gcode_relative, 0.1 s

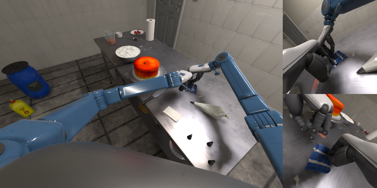R 884 -210 25, -7 6 -100, 35 94 4, 0, tips 14 70 171, 26 70 178, 3 76 179, -18 70 173, -39 72 155. L 789 -159 63, 27 -24 -93, -87 36 -34, 0, tips 30 -62 114, 25 -65 176, 8 -62 105, -14 -57 94, -31 -55 84. Camera 136 17 653, 65 16 -75, 23 -97 0

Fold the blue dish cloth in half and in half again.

T1 G91 G1 X-0.2 Y0.4 Z-1.6
